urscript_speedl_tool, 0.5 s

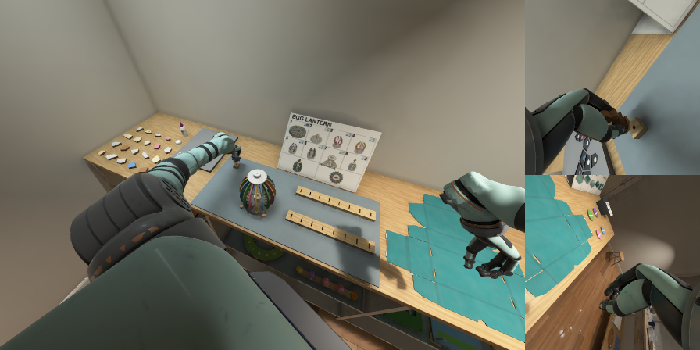R 511 460 114, -13 92 -37, 87 -7 -48, 9, tips 13 28 105, 17 50 105, 4 50 105. L -145 640 690, -16 98 7, -40 0 -91, 7, tips 13 -29 104, 17 -49 106, 3 -50 105. Base. Head 44 48. Camera 717, 0 75 67, 100 0 0

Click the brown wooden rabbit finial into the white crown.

speedl(in_tool([0.000, 0.000, 0.000, 0.00, 0.00, 0.00]), a=5) # right
rq_move(227) # right
set_thumb([0.000, 0.000, 0.000]) # right
set_index([0.000, 0.000, 0.000]) # right
set_middle([0.000, 0.000, 0.000]) # right
speedl(in_tool([0.028, 0.059, -0.241, 0.00, 0.00, 0.00]), a=5) # left
rq_move(255) # left
set_thumb([0.000, 0.000, 0.000]) # left
set_index([0.000, 0.000, 0.000]) # left
set_middle([0.000, 0.000, 0.000]) # left
set_base([0.000, 0.000, 0.000])
set_head([0.00, 0.00])
